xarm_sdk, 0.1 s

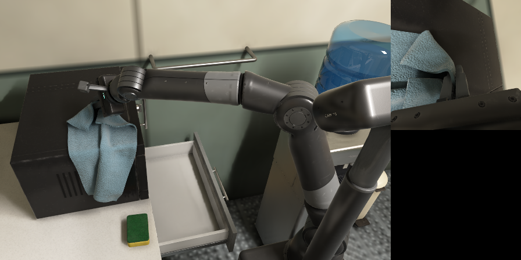R 483 608 1232, 59 50 -63, 69 10 72, 3. Camera -358 540 1824, 73 -22 -65, -25 -97 4
arm.set_servo_cartesian([482.5, 608.4, 1232.1, 131.5, -17.0, 116.1])
arm.set_gripper_position(27)

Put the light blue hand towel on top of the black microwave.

arm.set_servo_cartesian([519.2, 608.3, 1231.2, 127.4, -15.7, 117.3])
arm.set_gripper_position(32)
